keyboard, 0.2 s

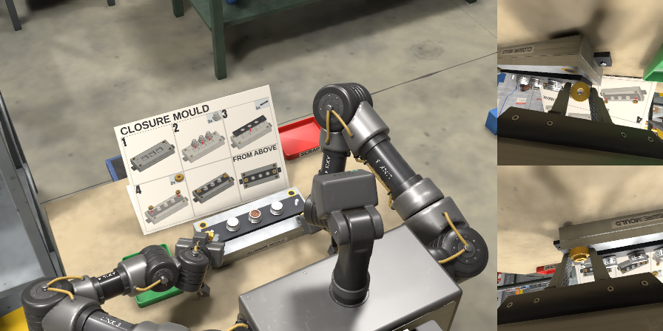R 111 1379 1138, -35 71 62, -87 0 -49, 33. L -139 1366 1060, 12 53 84, -99 0 15, 32. Base. Camera 2299, -2 72 69, 100 3 0

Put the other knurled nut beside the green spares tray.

R> x33 L> x32
